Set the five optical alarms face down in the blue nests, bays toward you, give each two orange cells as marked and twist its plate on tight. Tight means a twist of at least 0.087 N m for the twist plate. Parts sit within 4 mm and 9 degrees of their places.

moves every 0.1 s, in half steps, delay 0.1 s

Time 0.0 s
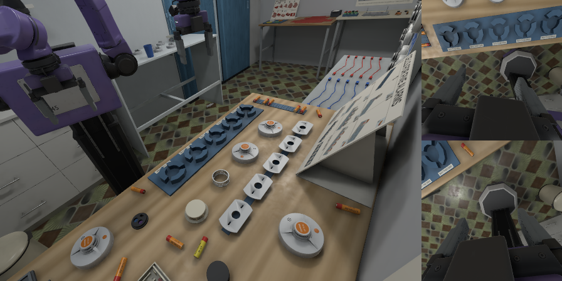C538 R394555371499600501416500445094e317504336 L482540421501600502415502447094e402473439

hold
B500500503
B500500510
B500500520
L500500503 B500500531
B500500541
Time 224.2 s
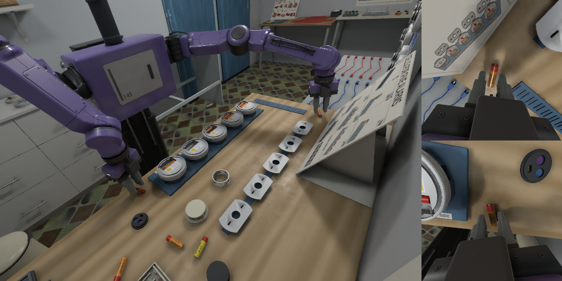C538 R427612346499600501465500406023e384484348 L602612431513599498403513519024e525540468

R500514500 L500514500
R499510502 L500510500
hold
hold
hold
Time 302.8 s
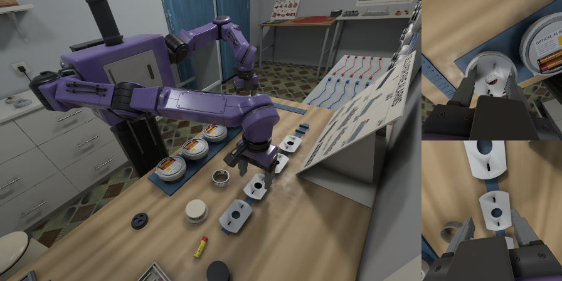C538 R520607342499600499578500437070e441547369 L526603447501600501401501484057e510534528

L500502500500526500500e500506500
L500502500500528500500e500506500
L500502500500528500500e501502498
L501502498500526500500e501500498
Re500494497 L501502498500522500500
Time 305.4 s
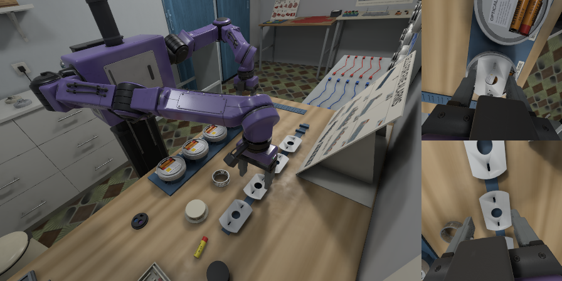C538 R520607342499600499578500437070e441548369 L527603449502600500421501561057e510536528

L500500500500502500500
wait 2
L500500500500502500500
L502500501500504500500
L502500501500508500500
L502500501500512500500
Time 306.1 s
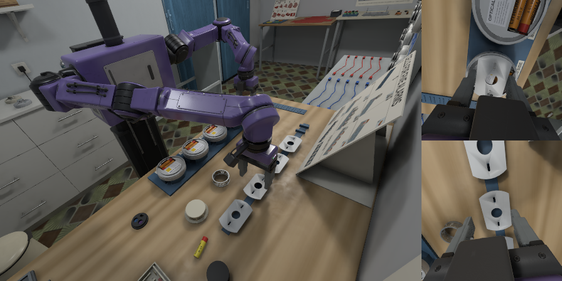C538 R520607342499600499578500437070e441548369 L527603449502600500422501562057e510536528

L500502500500514500500
L500502500500516500500
L500502500500516500500
L500502500500516500500
L501502498500512500500
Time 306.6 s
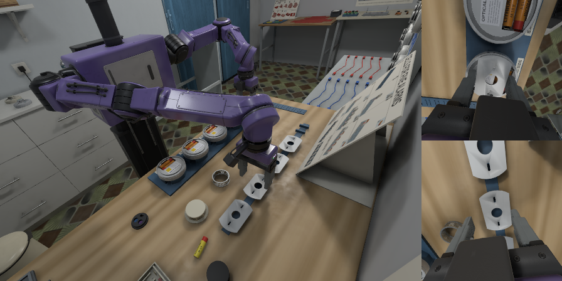C538 R519607342499600499578500437070e441548369 L527603449502600500428501570057e510536528

L501500498500512500500
hold
L501500498500508500506
hold
hold
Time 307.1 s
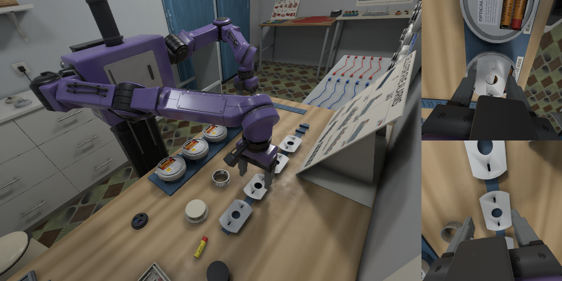C538 R520607342499600499578500437070e441548369 L527603449502600500431501572058e510536528

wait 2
L501500498500502500500
L501500498500500500500
L501500498500496500500
Re498494496 L502498497500492500500
L502498497500488500500
L502496497500486500500
L501494498498484499500
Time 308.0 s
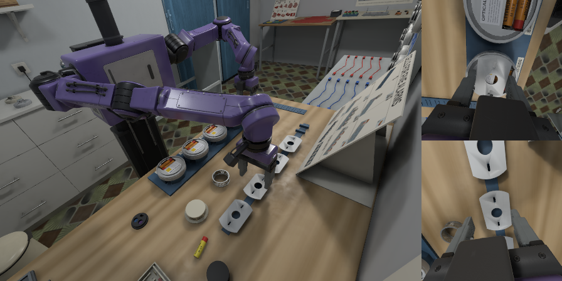C538 R520607342499600499578500437070e441547369 L527603449501600500427501569057e510535528

L501494498498486499500
L498494499498488499500
L497496500500492500500
hold
hold
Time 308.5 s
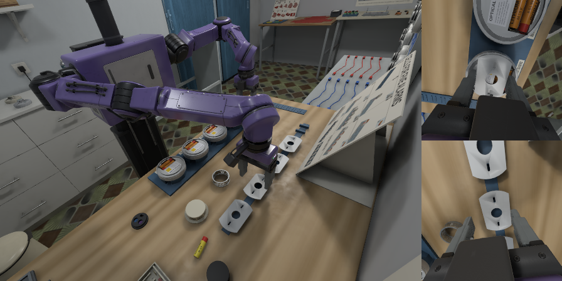C538 R520607342499600499578500437070e441547369 L527602449502600500422501562057e510535528

hold
L500500500
L500502500
hold
L500504500
L500504500
L499504502
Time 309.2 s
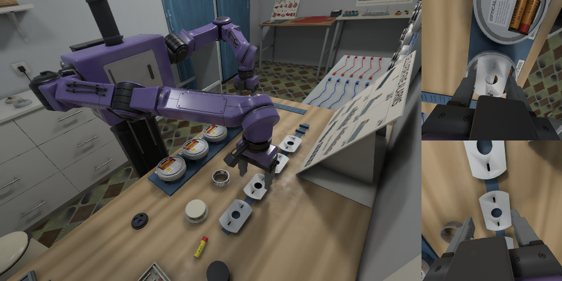C538 R520607342499600499578500437070e441547369 L527603449502600500421501562057e510535528

L499504502
L500502500
hold
hold
hold
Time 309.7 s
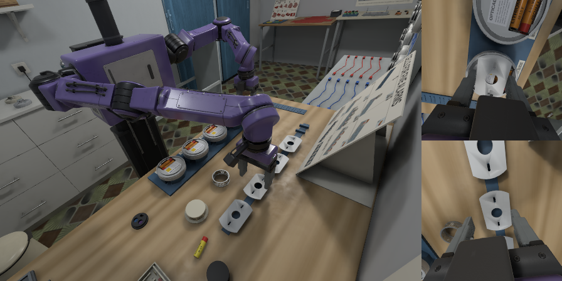C538 R519607342499600499578500437070e441547369 L527603449502600500421502562057e510535528

L500502500500500500514
L500500500500500500509
L499500502
hold
hold
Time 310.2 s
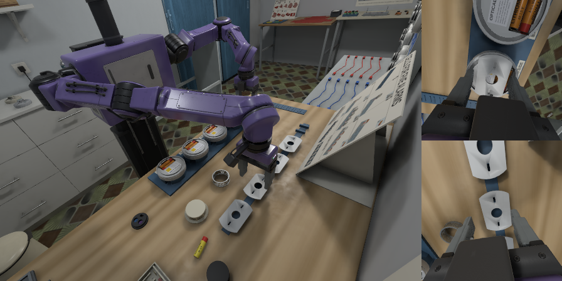C538 R520607342499600499578500437070e441547369 L527603449502600500421502562066e510536528

hold
hold
L500500500
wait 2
L500496500
L500490500
L501482496
L504476488e506484489
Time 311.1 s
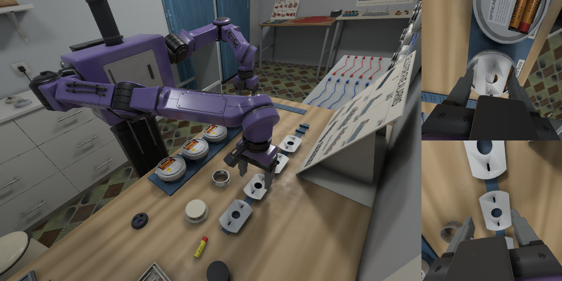C538 R520607342499600499578500437070e441547369 L527603449502600500421501562066e510536528

L512470471e516458469
L519470452500500500504e526434447
L530476425e536414414
L540486405500502500500e540416389
L545496389e539430371
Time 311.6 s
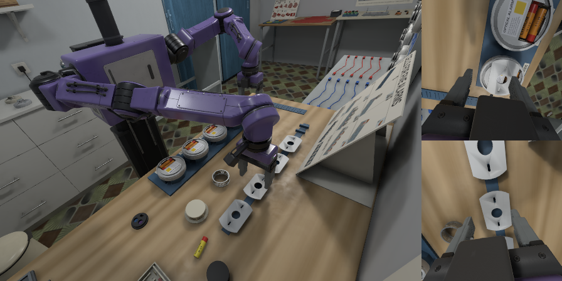C538 R520607342499600499578500437070e441548369 L531597441502600500421501562070e513526521

L549502381e532452366
L550504379497504500500e527472367
L551504381e520488372
L552502383e515500375
L551504385498502499500e510510379
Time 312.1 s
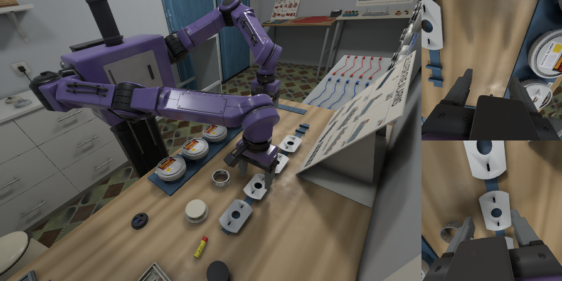C538 R520607342499600499578500437070e441548369 L541598417501600501423500563070e520516494

L551510388
L550520392498502499500
L548530401
L544538410
L539538424
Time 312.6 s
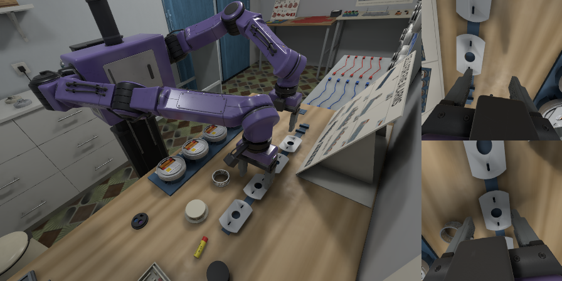C538 R520607342499600499578500437070e441547369 L552601395501600501423500564070e522520468

L534534440
L526524460
L520514475
L513506490
L508502496
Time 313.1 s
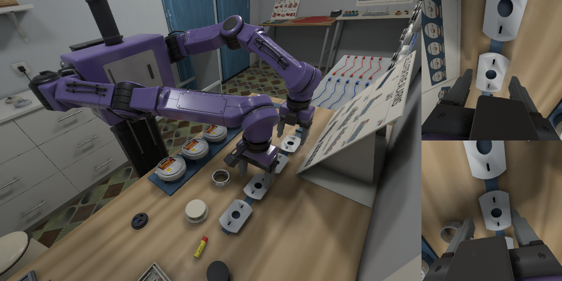C538 R520607342499600499578500437070e441547369 L557607385501600500423500564070e519530453

hold
hold
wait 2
Re503514515
R497500500500502500500 L497500500 B501500501
hold
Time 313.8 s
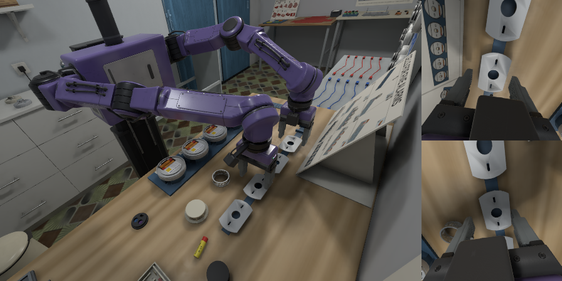C538 R520607342499600499578500437070e441548370 L558607384501600500423501564070e519530452

R499500502 L499500502 B501500502
L499500502
hold
R498498499 L498498499
R497498498
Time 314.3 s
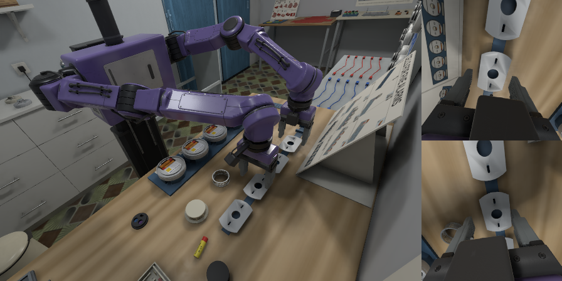C538 R520607343499600499577500437070e442550371 L558607385501600500423501564070e519530453

L500500497500502500500
R498500499
L498500499
hold
hold
hold
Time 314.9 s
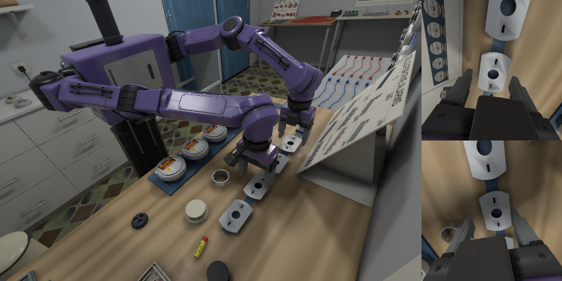C538 R520607342499600499578500437070e442551372 L558607385501600500424501565070e519530453

hold
L498500503 B501500500
L492500507 B504500500
L489500511 B508500500
L483500515 B511500500
L482502517 B512500500
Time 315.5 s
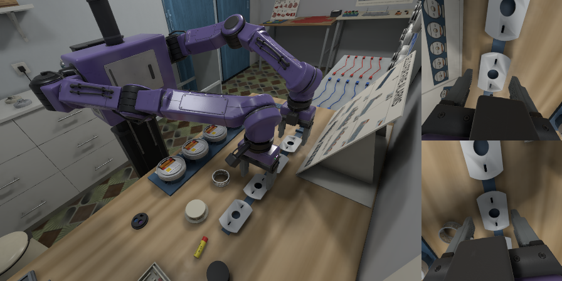C538 R521607341499600499577500437070e443551371 L558607384502600500424501565070e520529453

L479500517 B512500501
L483498515 B510500501
L486498512 B506500500
hold
hold
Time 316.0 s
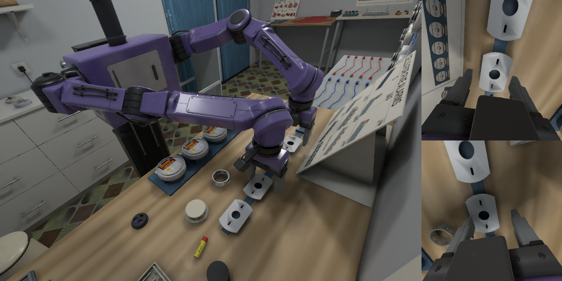C538 R525608338499600499578500437070e447551368 L558607384501600500424501565070e525526454

hold
hold
hold
hold
hold
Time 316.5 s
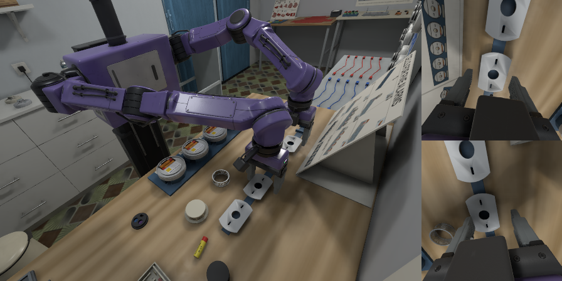C538 R525607338499600499578500437070e447551368 L558607385501600500424501565070e525526454

R500500500
R503500500
Re492460461
R502500501497500500500e486444449
R495500504
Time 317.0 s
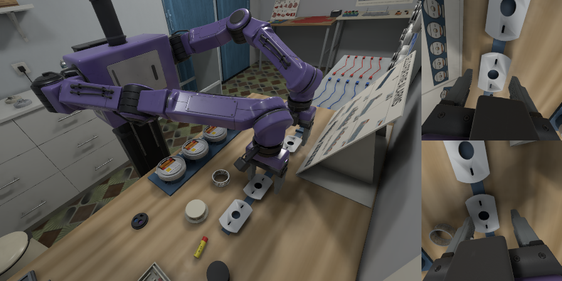C538 R525608338499600499578500437070e446546363 L558607385501600500424501565070e525525454

R488500509500500500500
R483496512
R480496513
R483496512501500498500
hold
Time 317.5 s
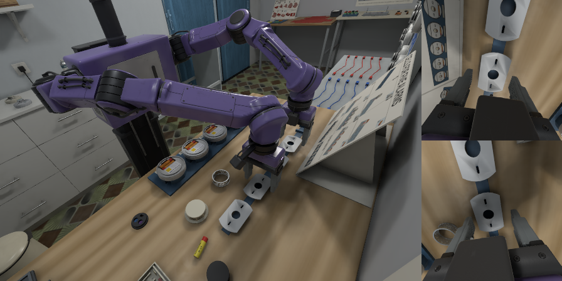C538 R522607340499600498578500437070e442534354 L558607385501600500424501565070e525526454

R495498504
hold
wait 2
R498502499
R497504500 L499502502
R497508500 L499506502
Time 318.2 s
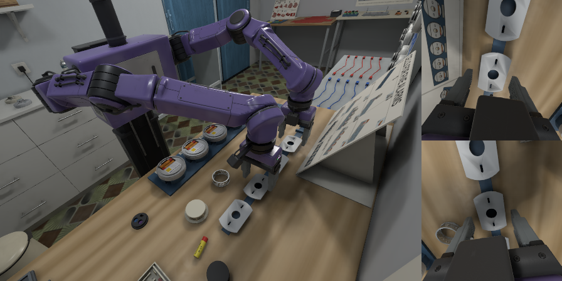C538 R522607340500600499578499437070e441532353 L558607385501600500424501565070e525526454

R500512500 L499510502
R500516500502500501500 L498514503
R502520501 L498514503
R500518503 L498514503
R500516503501500498500 L499512504
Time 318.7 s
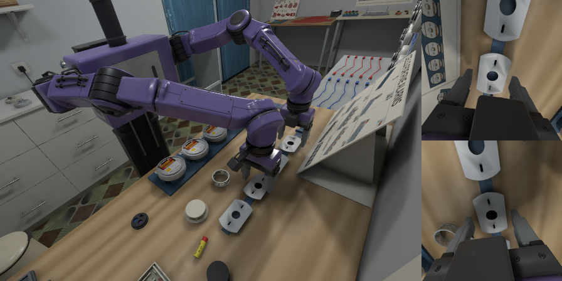C538 R521610340499600499578500437070e442534353 L558609385501600500424501565070e525526455

R500512503 L500510503
R500508500 L500508503
R500504500
hold
hold
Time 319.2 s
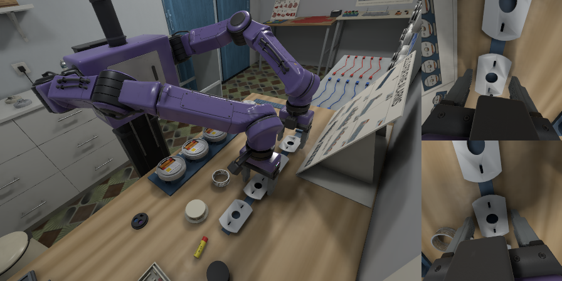C538 R522612341500600500578500437070e442535353 L558611386501600500424501565070e526527455

hold
R500500500500500500503 L500500500500498500503
L498500499
R500502500500500500492 L498502499500500500497
hold
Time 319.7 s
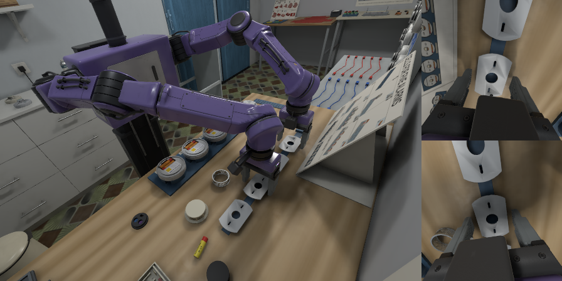C538 R522612341500600500578500437073e442536353 L558611386501600500423501564073e526527455

R499502502500500500497 L498504499500500500497
R499504502 L500504497500500500497
L500504497500500500497
L498502499500500500496
hold
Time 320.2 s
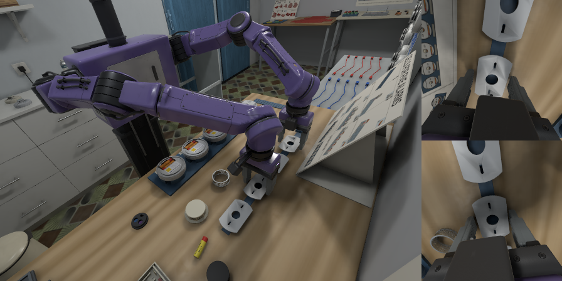C538 R521613341500600500578500437063e442536353 L558612385501600500423501564063e526528454

R500500500
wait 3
R501498498 L500498500
hold
hold
L500498500
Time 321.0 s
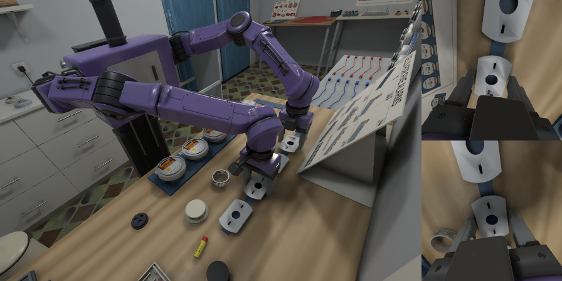C538 R522613341500600500578500437063e442536354 L557612385501600500423501564063e526528454

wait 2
L500500500500500500497
L500500500500500500497
L500500500500500500497
hold
L500500500500500500497
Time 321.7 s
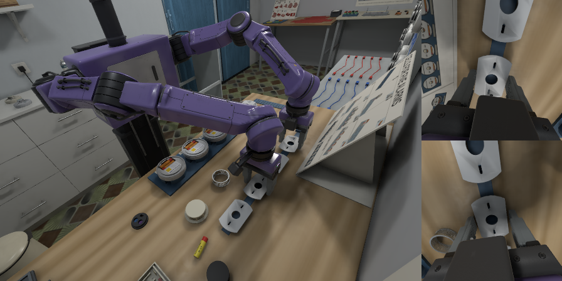C538 R522613341500600500578500437063e442536354 L558612385501600500423501564057e526528454

hold
L500500500500500500497
L498500499500500500497
L498500499500500500497
L500500500500500500497
L500500500500500500497
L500500500500500500497
L499500502500500500497
L499500502498500499497
R500502500 L500500500498500499497
L500500500500500500497
L500500500500500500497
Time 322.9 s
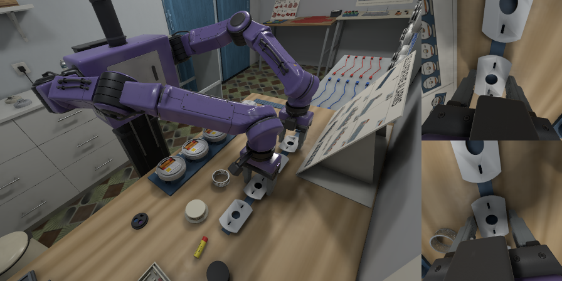C538 R522613340500600500578500437063e442536354 L557612385502600500423502564057e526527454

L500500500500500500497
L500500500500500500497
L500500500500500500497
L500500500500500500497
R500500500500500500497 L500500500500500500497
L500500500500500500497
R500500500500500500497 L500500500500500500497
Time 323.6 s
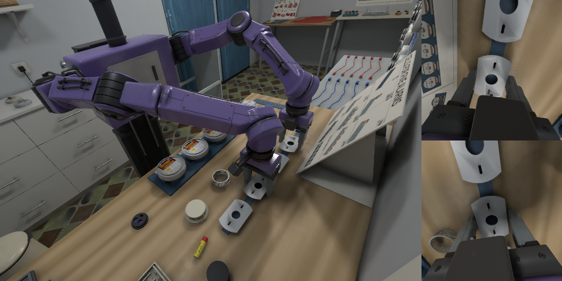C538 R522613341500600500578500437060e442537354 L558612385501600500423501564057e526527454

L500500500500500500497
R499498502500500500497 L500500500500500500497
L500500500500500500497
R498498499500500500497 L500500500500500500497
R498500499500500500497
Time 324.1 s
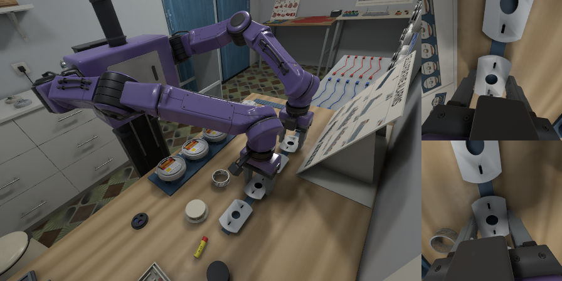C538 R522613341500600500578500437057e442536354 L558612385501600500423501564057e526527454

R500500500500500500497 L500500500500500500497
R500500500500500500497 L500500500500500500497
R500500500500500500497
R500500500500500500497
R500500500500500500497
R500494500500500500497 L498494499
R500488497500500500497 L498488499
R500474497500500500497 L500476500500500500497
